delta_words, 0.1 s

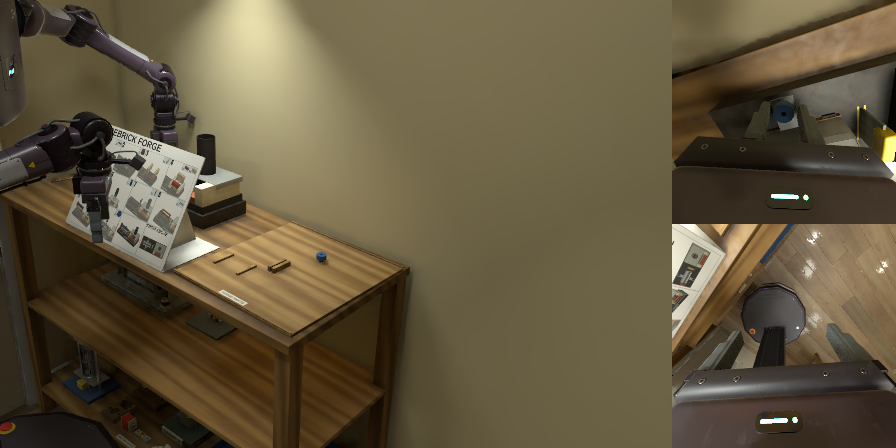R -469 588 1233, 0 100 0, 21 0 -98, 110. L -508 700 1953, 0 100 0, 51 0 -86, 36. Base. Camera 776, 2 41 91, 100 -6 0

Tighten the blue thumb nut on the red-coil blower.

R right 0 tipaway 0 L right 0 ccw 26 B500500500
